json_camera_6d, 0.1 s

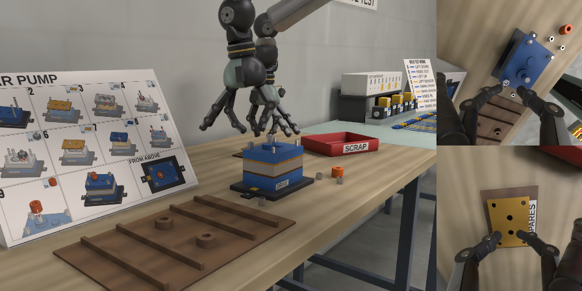R 137 -40 1197, 0 98 21, 74 14 -65, 24, tips 0 -22 145, 23 103 129, 0 20 147, -23 102 129. L 73 -45 861, 15 96 22, 95 -8 -29, 24, tips 0 22 145, 23 -102 129, 0 -19 147, -23 -103 129. Base. Camera 287, -1 -98 -21
{"right": {"position": [0.137, -0.040, 1.197], "rotation": [0.667, -0.156, 0.728, 0.745, 0.137, -0.653], "gripper": 0.024, "thumb": [0.000, -0.022, 0.145], "index": [0.023, 0.103, 0.129], "middle": [0.000, 0.020, 0.147], "ring": [-0.023, 0.102, 0.129]}, "left": {"position": [0.073, -0.045, 0.861], "rotation": [0.261, -0.253, 0.932, 0.954, -0.080, -0.289], "gripper": 0.024, "thumb": [0.000, 0.022, 0.145], "index": [0.023, -0.102, 0.129], "middle": [0.000, -0.019, 0.147], "ring": [-0.023, -0.103, 0.129]}, "base": [0.000, 0.000, 0.000]}

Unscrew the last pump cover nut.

{"right": {"position": [0.137, -0.040, 1.197], "rotation": [0.667, -0.157, 0.728, 0.745, 0.137, -0.653], "gripper": 0.024, "thumb": [0.000, -0.023, 0.145], "index": [0.023, 0.103, 0.129], "middle": [0.000, 0.020, 0.146], "ring": [-0.023, 0.102, 0.129]}, "left": {"position": [0.073, -0.043, 0.862], "rotation": [0.073, -0.229, 0.971, 0.987, -0.126, -0.104], "gripper": 0.019, "thumb": [0.000, 0.019, 0.144], "index": [0.023, -0.103, 0.129], "middle": [0.000, -0.015, 0.146], "ring": [-0.023, -0.103, 0.130]}, "base": [0.000, 0.000, 0.000]}
